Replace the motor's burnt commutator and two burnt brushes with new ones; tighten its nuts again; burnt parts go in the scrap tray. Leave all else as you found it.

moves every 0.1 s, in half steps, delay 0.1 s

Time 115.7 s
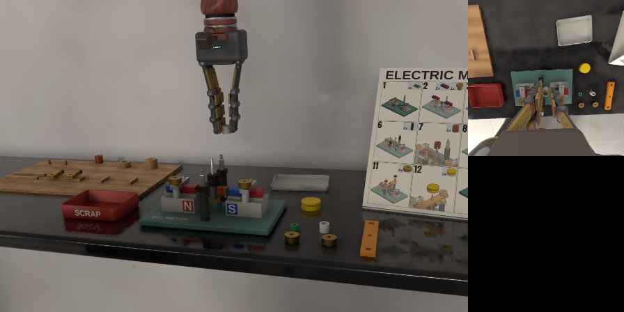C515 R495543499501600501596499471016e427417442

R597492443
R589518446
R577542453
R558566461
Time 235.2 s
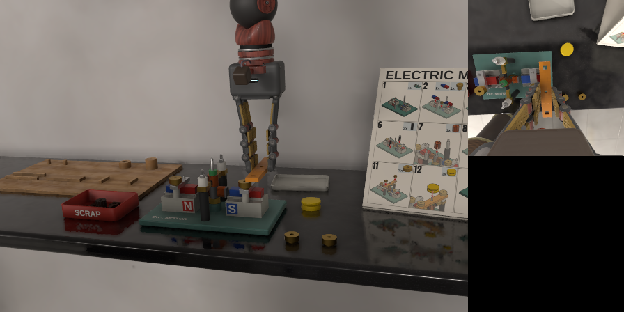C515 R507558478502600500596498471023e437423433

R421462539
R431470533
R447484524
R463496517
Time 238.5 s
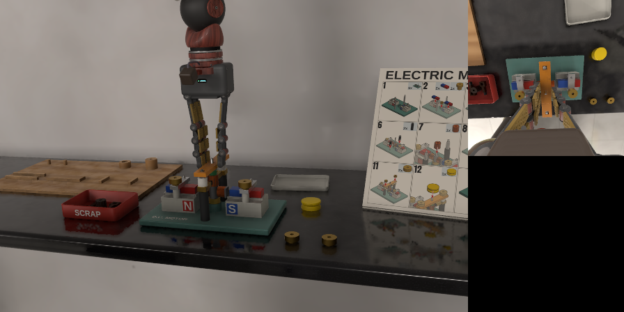C515 R486559489501600500596500471023e427418439

R499504498
hold
hold
hold
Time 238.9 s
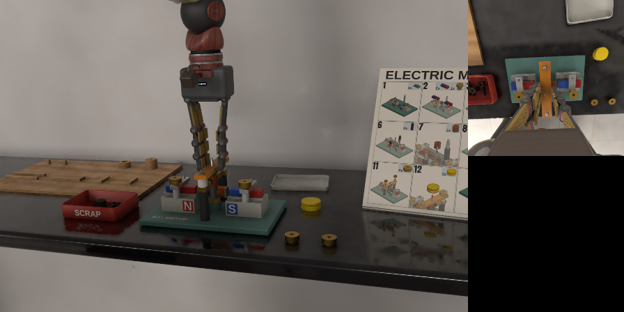C515 R486561489500600500596500471023e427419440

R498498497500500500514
R498498497500500500512
hold
hold
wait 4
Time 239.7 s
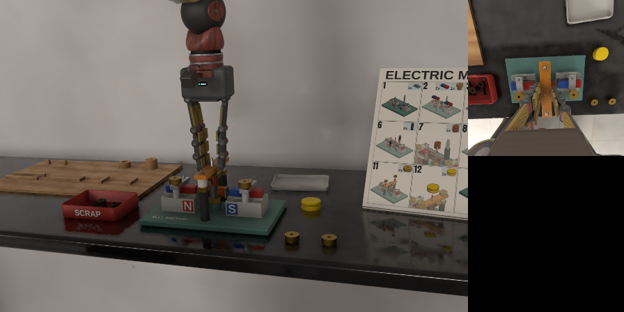C515 R486561489500600500596500471025e427419440

hold
hold
R497488499
R499476498
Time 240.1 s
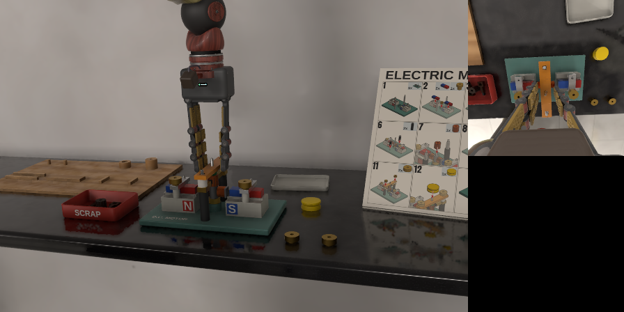C515 R486561489500600500596500471035e427419440

R499462498
R498454497
R511456487
R533470465
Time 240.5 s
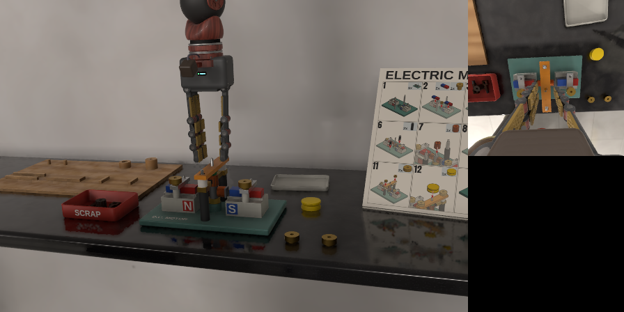C515 R486555489500600500596500471035e425416438

R554488445500500500500
R567506433
R570524429
R565538432
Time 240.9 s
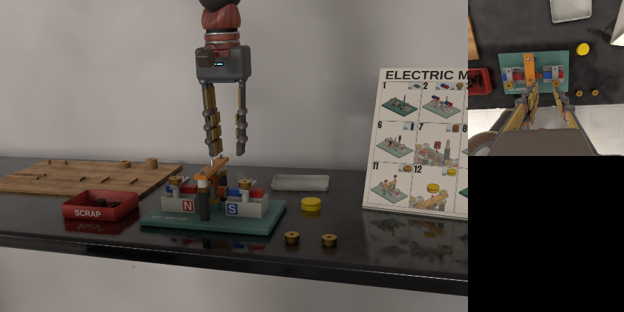C515 R497552480500600500596500471035e430416433

R560544437
R555550440
R555554443
R551556445
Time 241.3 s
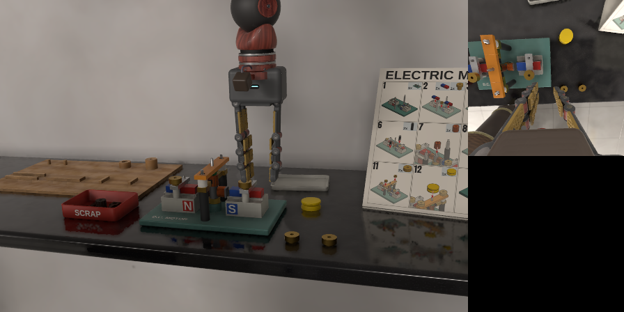C515 R510562466500600500596500471035e440424428

R543554451
R531550466
R517540478
R506528490
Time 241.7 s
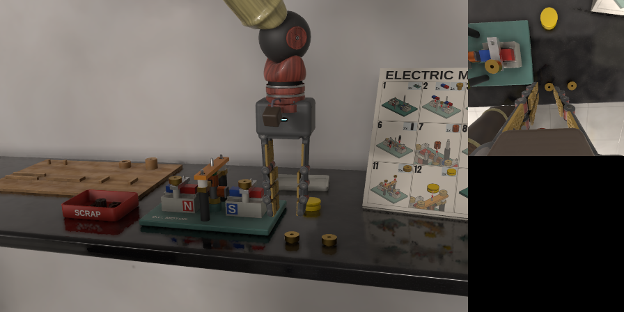C515 R520574457500600500596500471035e449434425

R500514496
hold
hold
hold
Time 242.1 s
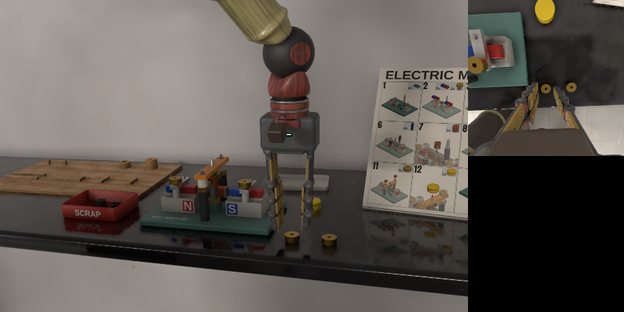C515 R521579455500600500596500471035e451437425

R499510498
R497524499
R496530498
R498522497
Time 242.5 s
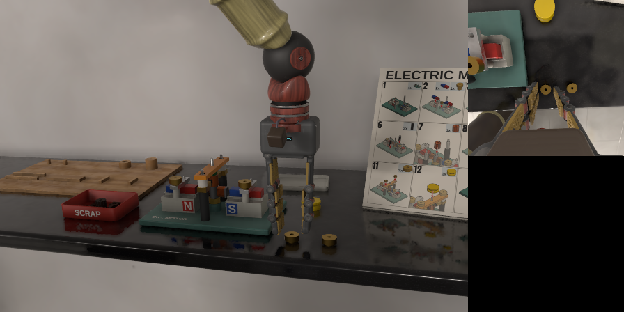C515 R521581455500600500596500471035e451439425

R496510498
hold
hold
hold
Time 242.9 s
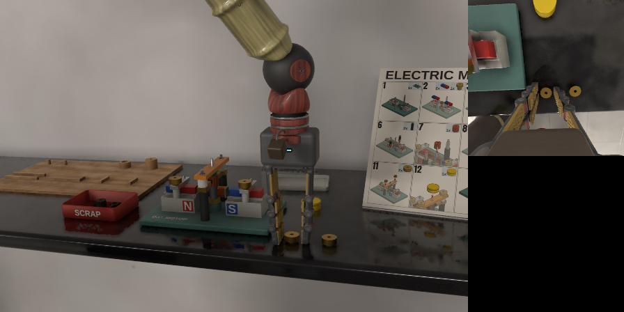C515 R521585455500600500596500471035e452441425

R499496498502500499485
hold
hold
hold
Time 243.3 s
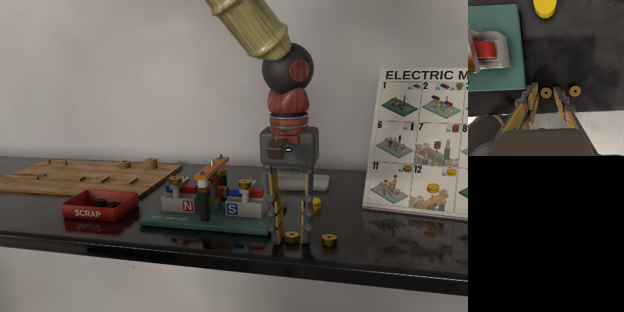C515 R521585455501600501596499471035e452441425

hold
hold
hold
R498496497500500500496
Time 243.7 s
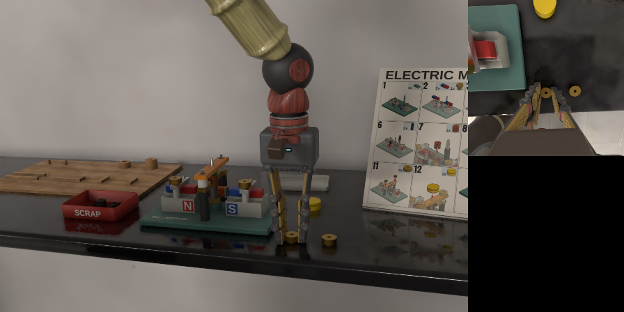C515 R521585455501600501596499471024e452441425

R498494497
R499480498
R496462500500494500500
R479448508500462500500
R459442517500426500500
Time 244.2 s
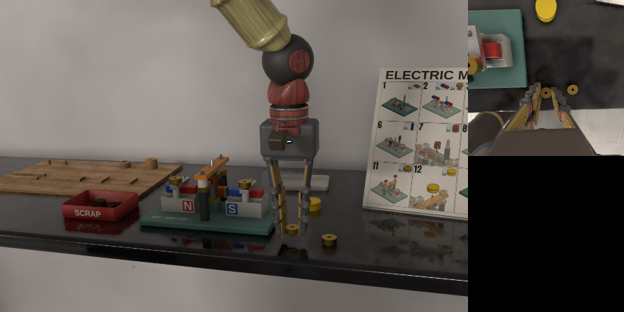C515 R521580456501600501597499476024e451439425

R446442527500406500500
R439444531498400501500
R437450530498398501500
R437450530500398500500
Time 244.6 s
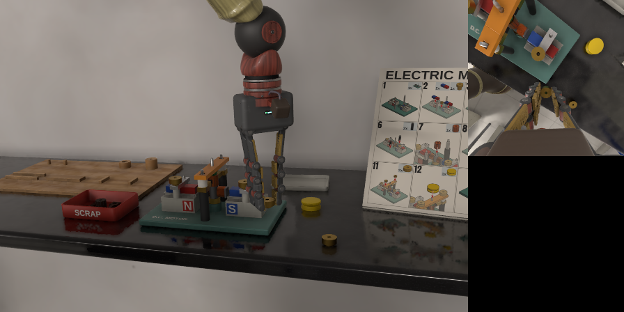C515 R510569462501600500590499543024e443428427

R437452530500398500500
R438450532498398501500
R435450531499398503500
R435450531499398503500
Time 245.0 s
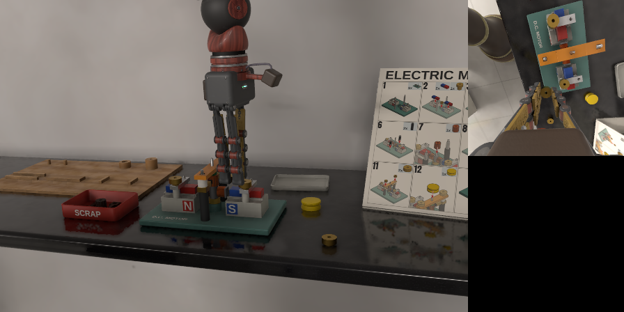C515 R496559468502600500537499593024e433418429

R440456528501406502500
R445464525500416500500
R458480520501436502500
R470494513501456502500
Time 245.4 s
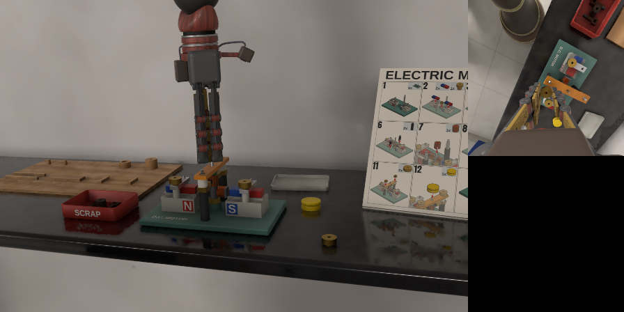C515 R484551475502600500472500596024e423410430

R487504505501478502500
R495506499500492500500
R498504497
R496502498
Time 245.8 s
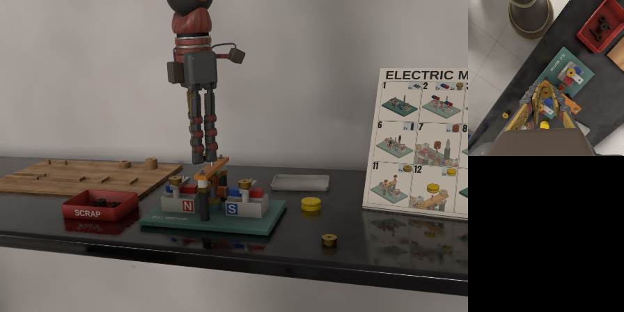C515 R482553476501600500458500591024e422409431

hold
hold
R499496498
hold
hold
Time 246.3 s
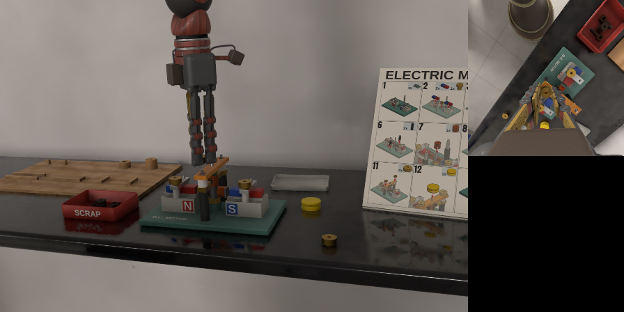C515 R482553476501600501458500591024e422410431

R499498498
R497502499
R497506499
R497506499
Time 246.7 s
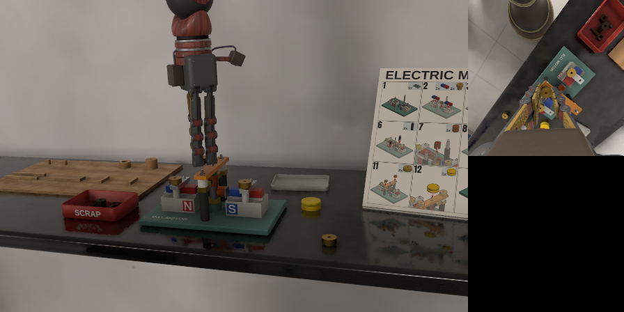C515 R482554476501600501458500591024e422410431

R498506497
R498506497
R498506497
R496506498
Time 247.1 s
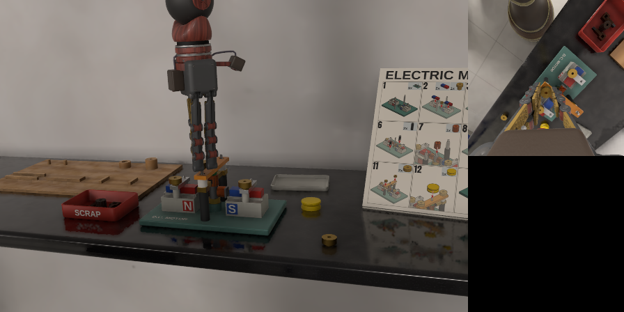C515 R482556476501600501458500591024e423411432

hold
hold
R499498498500546500500
R499498498500594500500
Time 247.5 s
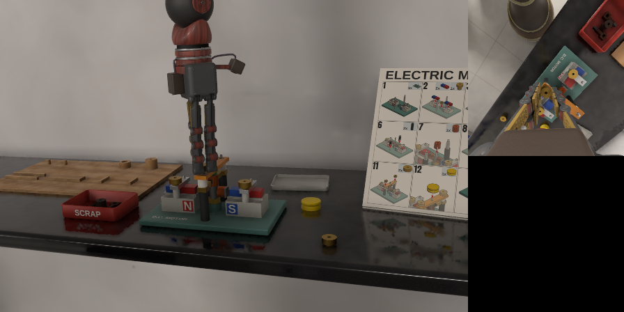C515 R482557476501600501458500591024e423412432

R499498498500614500500
R499498498500614500500
R499498498500614500500
R498498497502614499500
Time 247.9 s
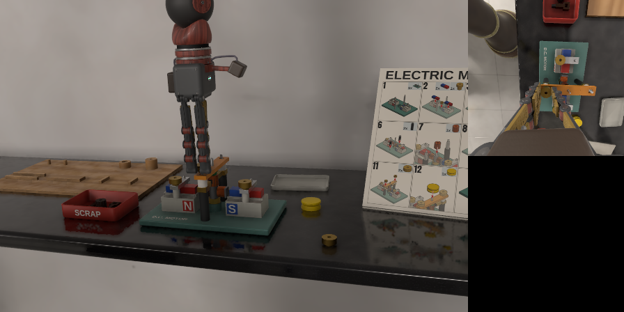C515 R482557476501600500531499595024e424412432

R498498497502614499500
R498498497500614500500
R498498497501614502500
R498498497501614502500
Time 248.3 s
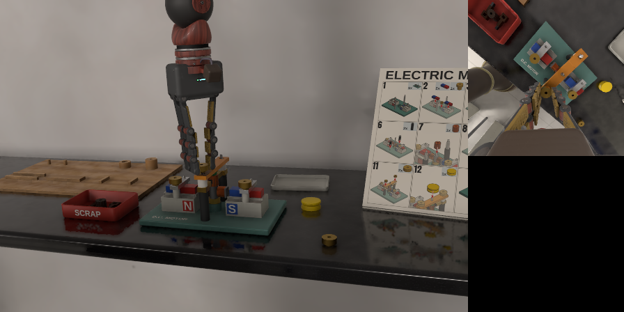C515 R482557476501600500591499541024e424412432

R498498497500614500500
R498498497500614500500
R498498497500614500500
R498498497500614500500
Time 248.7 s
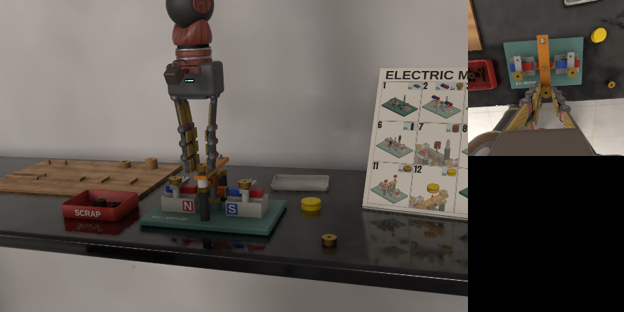C515 R482557476501600500591499459024e424412432

R496498498500614500500
R496498498500614500500
R496498498500614500500
R496498498502614499500
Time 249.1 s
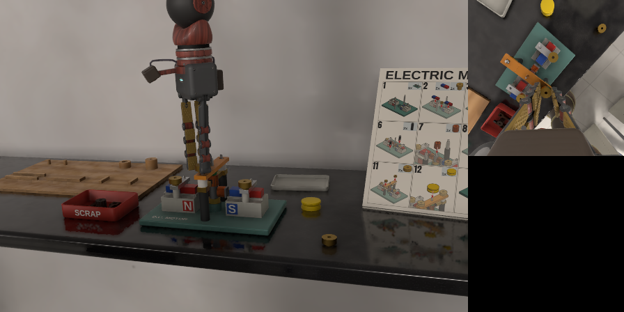C515 R482557476501600500531500405024e424412432

R496498498502614499500
R496498498500614500500
R496498498501616502500
R496498498503616501500
